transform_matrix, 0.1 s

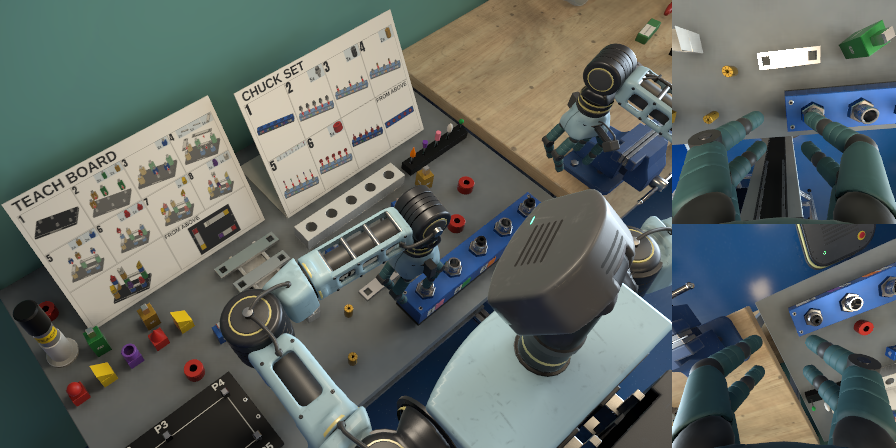R 307 -487 191, 0 0 -100, 38 93 0, 44, tips 19 -30 131, 19 30 131, -19 29 131, -19 -30 131. L 324 -74 123, 0 -1 -100, -9 -100 1, 41, tips 19 28 131, 19 -28 131, -19 -28 131, -19 27 131. Base. Camera -24 393 1119, 44 -37 -82, -64 -77 0
right matrix: -0.927 0.375 0.002 0.307 0.375 0.927 -0.004 -0.487 -0.003 -0.003 -1.000 0.191; gripper: 0.044; thumb: 0.019 -0.030 0.131; index: 0.019 0.030 0.131; middle: -0.019 0.029 0.131; ring: -0.019 -0.030 0.131
left matrix: 0.996 -0.087 0.002 0.324 -0.087 -0.996 -0.009 -0.074 0.002 0.009 -1.000 0.123; gripper: 0.041; thumb: 0.019 0.028 0.131; index: 0.019 -0.028 0.131; middle: -0.019 -0.028 0.131; ring: -0.019 0.027 0.131
base: 0.000 0.000 0.000

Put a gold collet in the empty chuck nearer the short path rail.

right matrix: -0.927 0.375 0.001 0.308 0.375 0.927 -0.006 -0.487 -0.003 -0.005 -1.000 0.191; middle: -0.019 0.030 0.131
left matrix: 0.968 -0.251 -0.001 0.355 -0.251 -0.968 0.004 -0.015 -0.002 -0.003 -1.000 0.109; thumb: 0.019 0.029 0.131; index: 0.019 -0.029 0.131; middle: -0.019 -0.027 0.131
